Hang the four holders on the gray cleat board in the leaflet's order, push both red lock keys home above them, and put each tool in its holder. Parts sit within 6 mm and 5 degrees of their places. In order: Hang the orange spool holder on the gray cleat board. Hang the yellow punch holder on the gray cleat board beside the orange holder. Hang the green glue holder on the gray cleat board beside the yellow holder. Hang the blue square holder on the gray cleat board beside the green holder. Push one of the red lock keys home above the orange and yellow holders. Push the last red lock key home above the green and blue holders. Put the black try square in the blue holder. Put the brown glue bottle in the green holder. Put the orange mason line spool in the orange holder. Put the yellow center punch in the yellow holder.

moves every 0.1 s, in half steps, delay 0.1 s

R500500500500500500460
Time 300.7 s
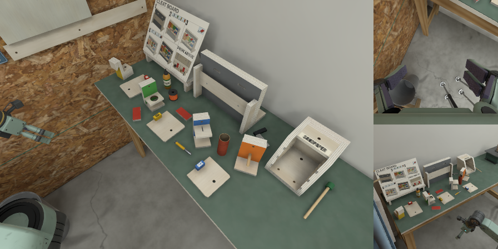C551 R350655368524592530590491457120e307635273

R506492499500500500460
R517482496500500500460
R541474491500500500460
R570474486500500500460
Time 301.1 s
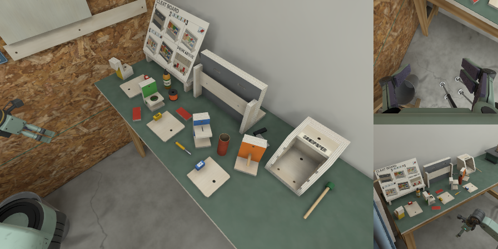C551 R353652368523592530590491457103e307634273

R597476482502500500460
R614480478502500500460
R626482475504500498463
R628486475506500497500
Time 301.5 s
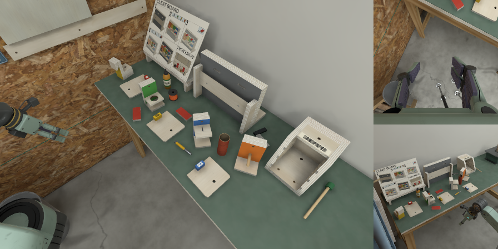C551 R373647364523592531590493457067e308626277

R628488475509498495500
R628490477509498495500
R632492476511500495500
R630494478510500497500e534452587
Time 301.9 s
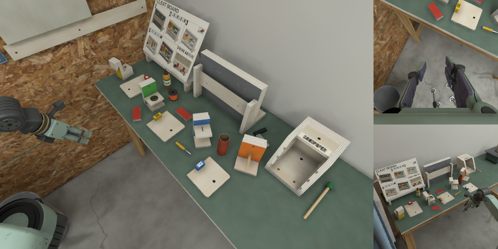C551 R400645359524590537591494458044e312615286

R632496476508500497500e542476632
R632496478509500495500e559492662
R632498478511498495500e582494671
R628496477510498497500e607492664
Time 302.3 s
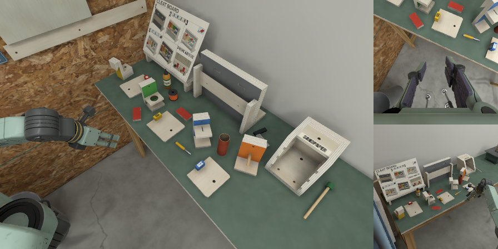C551 R427644354525587543591495458044e322607310

R632498476510498497500e635494662
R630498478508498497500e654500644
R630500476511500495500e670508624
R630500476510500497500e676508596
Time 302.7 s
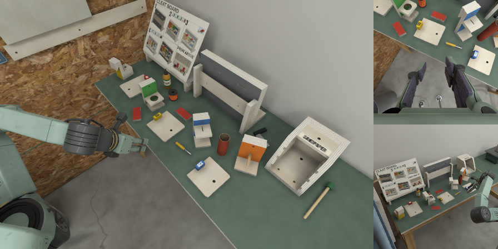C551 R454644349525583550591497460044e349605343

R632502476510500497500e672492561
R629502480510498497500e663488534
R630502478510498497500e657492519
R632504478510500497500e647488500
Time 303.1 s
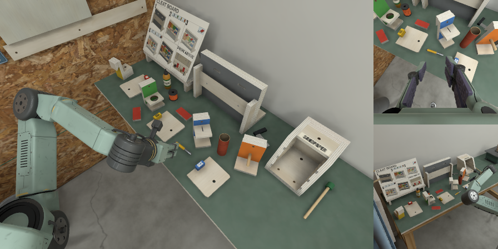C551 R481644344525579556592498461044e384604357

R633504480511500495500e646504494
R631504482511500495500e641514485
R631508482508500497500e630512474
R631508484510500497500e618502460
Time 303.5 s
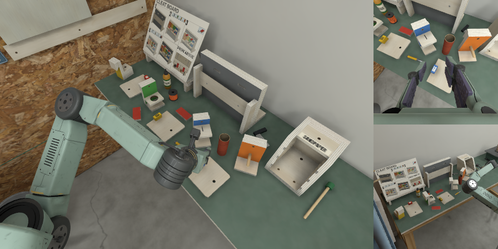C551 R508645340526575561592499462044e415605356

R629508485508500497500e612506453
R629512485506500497500
R618516492
R603516496
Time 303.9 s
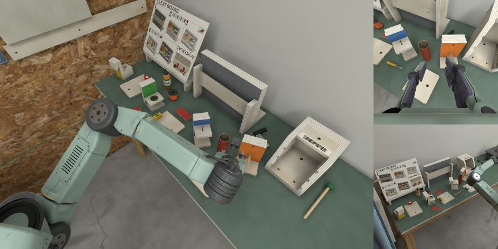C551 R535647336526571565593500463044e440606346

R576516503
R551518508
R527512511
hold
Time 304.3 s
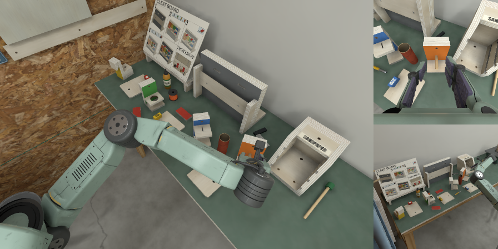C551 R549651336526571566593500463044e453610339

hold
hold
hold
R500504502
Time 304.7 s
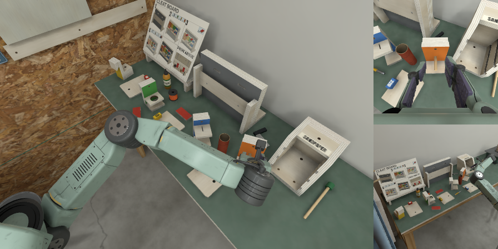C551 R550651337527571565593500462044e453611339

R502514504
R501528506
R501546508
R503562512
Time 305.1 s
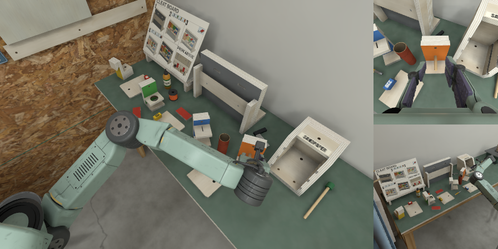C551 R550655338527571565593500462044e453612339

R506572517
R508570519
R509564525
R512554532
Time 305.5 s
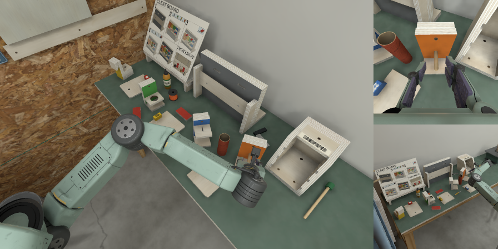C551 R551669341527571565593500462044e454619342

R512540532
R511534529
R509526523
R508518519
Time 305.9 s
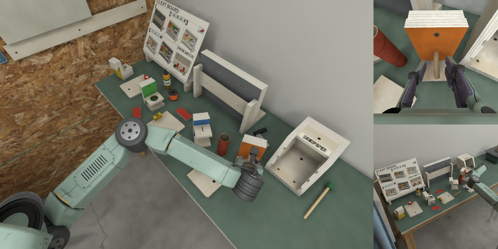C551 R553677348527571565593500462044e455624343

hold
R500504502
hold
R500500500500500502460
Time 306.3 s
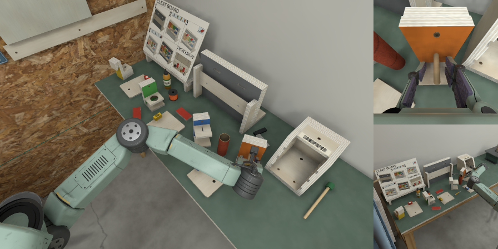C551 R554679350527571565593500462044e455626344

R500500500500500502460
R500500500500500500460
hold
hold
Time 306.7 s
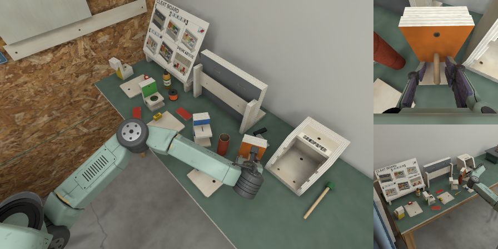C551 R554679350527571565593500462044e455626344

hold
R500500500500500500460
R500500500500500500464
hold
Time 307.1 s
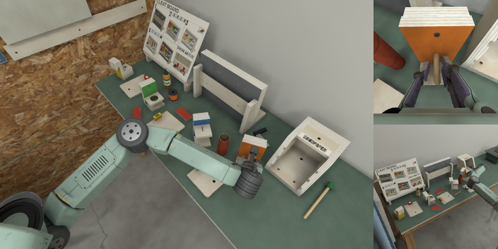C551 R554679350527571565593500462023e455626344

hold
hold
hold
hold
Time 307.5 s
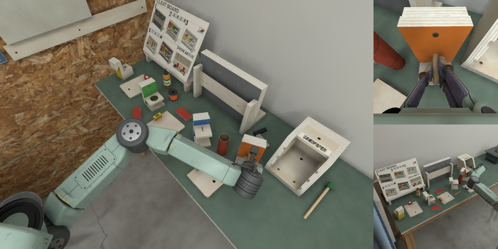C551 R554679350527571565593500462010e455626344

hold
R500494500
R500486500
R500472500
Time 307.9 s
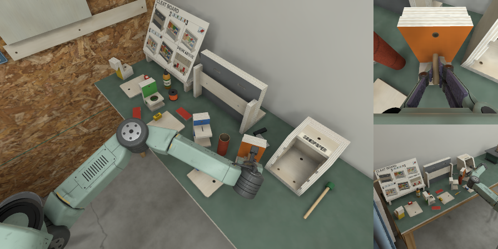C551 R554679350527571565593500462010e455626344

R500464500
R500462500
R500468500
R500480500
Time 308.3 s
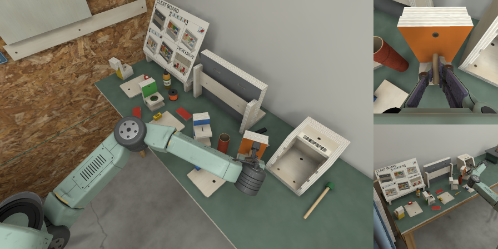C551 R554672350527571565593500462010e454623343

R500492500502500500500
hold
hold
R500482500500502500500
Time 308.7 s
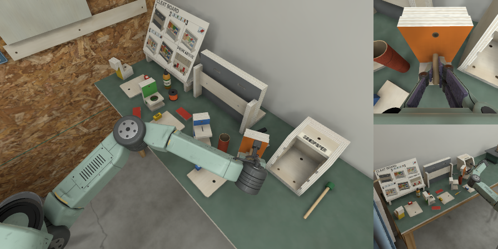C551 R554671350526571565593500462010e454622343

R498462502498504502500
R493432507495506505500
R486412514493506507500
R474396531491510507500
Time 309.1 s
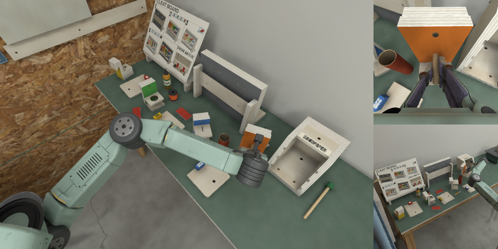C551 R553661351527573563591502459010e452618343

R460394546491514507500e449470524
R441408567491514507500e435490540
R430430582491514505500
R424454593494514503500
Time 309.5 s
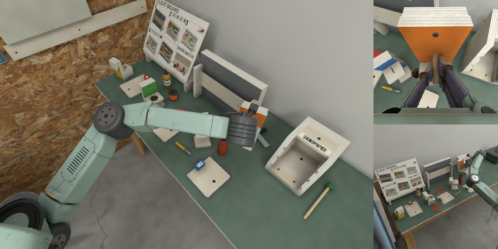C551 R544641361529579555587503450010e443612348

R422470597494516501500
R417486601494514501500
R417498605496514500500
R421508603498514498500
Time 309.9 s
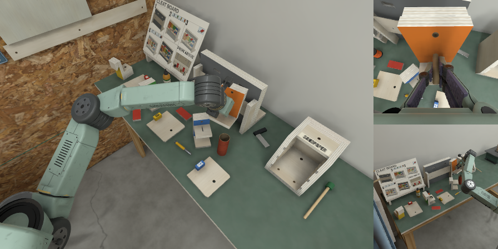C551 R527636382533582547581501441010e423612357

R421518603500512496500
R423526603500512496500
R425532604503512494500
R431536604505512493500
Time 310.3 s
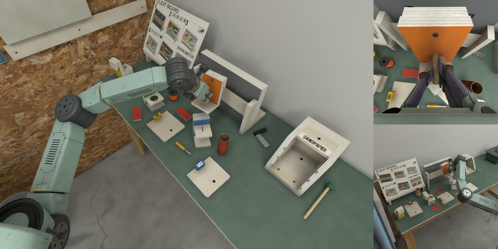C551 R511640404540581543574499433010e404619364

R435540603507514491500e434558514
R448542594509514491500e450562512
R466538580511512489500e463554508
R487528557511510491500
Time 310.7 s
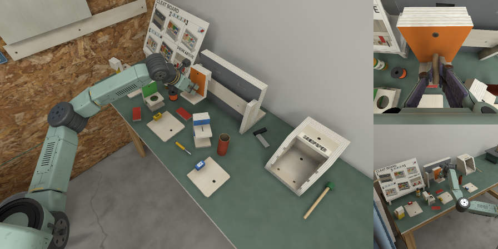C551 R499649424549576543567498426010e391631367

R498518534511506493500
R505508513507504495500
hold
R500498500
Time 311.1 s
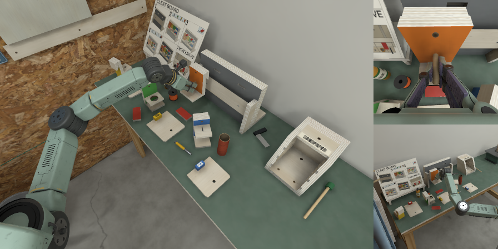C551 R499652431554571545564499423010e387637367

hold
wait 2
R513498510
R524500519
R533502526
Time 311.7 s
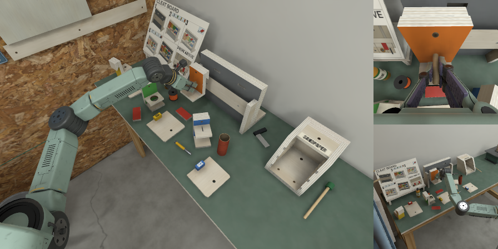C551 R499652431554571545564499423010e388637367

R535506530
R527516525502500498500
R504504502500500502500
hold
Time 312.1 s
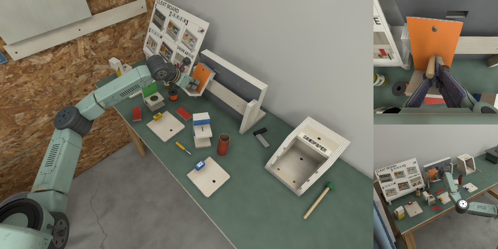C551 R503652434555571545564499423000e393637368

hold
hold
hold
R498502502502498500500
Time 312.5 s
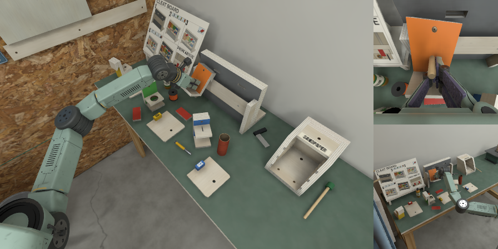C551 R503652434555571545564499423000e393637368

R496506500504498498500
R492510497504500498500
R492512497504502500500
R495514495506504501500
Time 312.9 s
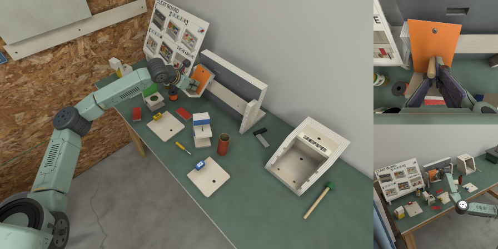C551 R502653434555569547564501423000e391638368

R495516495506504499500
R495520495508504497500
R495522495511506495500
R498528496515506492500
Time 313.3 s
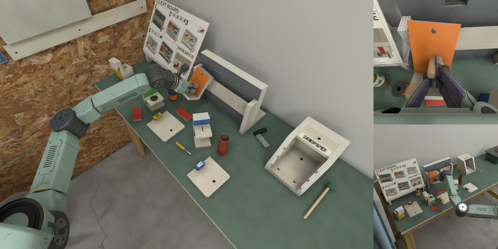C551 R501657433557566549562505422000e387640367

R500532500517504490500
R506534501516502486500
R508530501514502486500
R508522503509502491500
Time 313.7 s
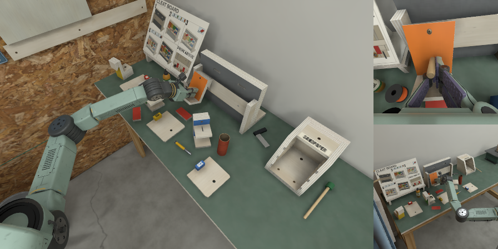C551 R501664432563555554561508421000e381648367

R504508500
hold
R500500500498500500500
hold
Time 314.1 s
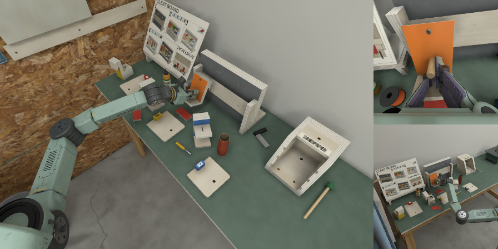C551 R502666433565551556560509421000e380653366

R502502500500498498500
R508514501505498491500
R512528503508498483500
R514536504511498479500
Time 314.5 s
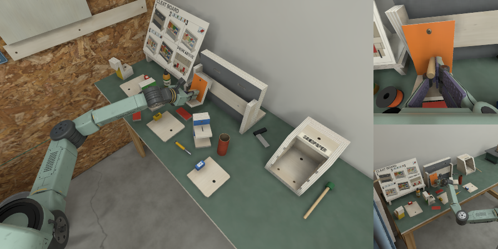C551 R503667433567547557561508421000e379655366

R510534503508496481500
R508530503506496485500
R506524503503496488500
R506522503501498490500
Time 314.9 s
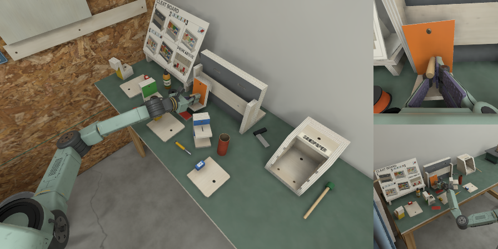C551 R505674433571535561564504423000e379669363

R504520500499498492500
R502516500499498494500
R502512500
R502510500500498498500
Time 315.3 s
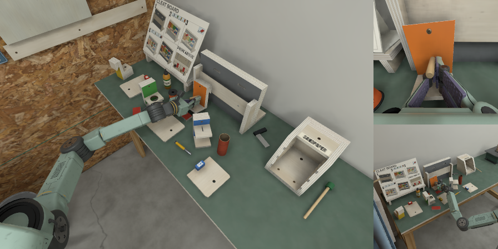C551 R506678434572531562565500424000e379676361

R500510500500500498507
R496508498500500500500
R493506495500500500516
R491504491
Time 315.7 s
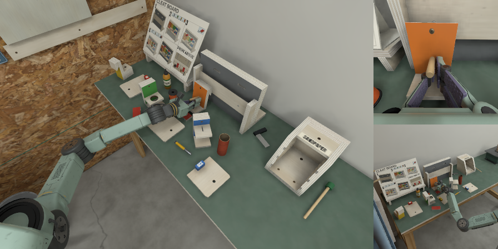C551 R505680433572531562565500424005e379678360

R491504491500500500521
R491502491
R491502493500500500521
R493500495
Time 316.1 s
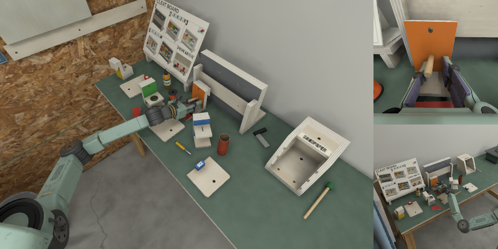C551 R503680431572530562565499424030e377680359

R496500498e494492501
Re496490503
hold
hold
